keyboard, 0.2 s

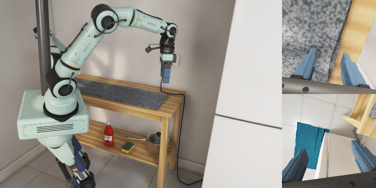R 126 326 1008, 0 100 0, -3 0 100, 89. L -585 575 1673, 0 100 0, -92 0 38, 51. Camera 1372, 1 38 92, 100 -3 0

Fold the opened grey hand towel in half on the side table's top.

R> a1 f2 w13 e4 x11 L> a2 r17 q1 z3
